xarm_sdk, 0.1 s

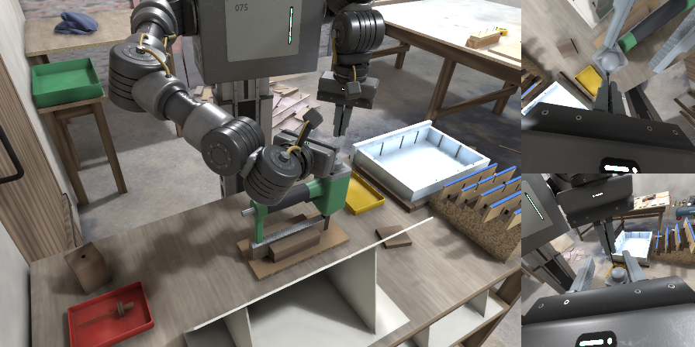R 557 -8 307, -61 77 -17, 79 62 0, 51. L 514 49 287, 0 0 -100, -63 -77 0, 3. Base. Camera 1093 -322 687, -75 25 -61, 31 95 1
right.set_servo_cartesian([556.9, -8.2, 306.6, -178.6, -80.1, 126.8])
right.set_gripper_position(390)
left.set_servo_cartesian([514.1, 49.1, 287.0, 179.7, 0.0, -39.4])
left.set_gripper_position(27)
base.move(0.0, 0.0, 0.0)

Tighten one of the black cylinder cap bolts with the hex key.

left.set_servo_cartesian([513.3, 49.2, 282.8, 180.2, 0.2, -44.1])
left.set_gripper_position(0)
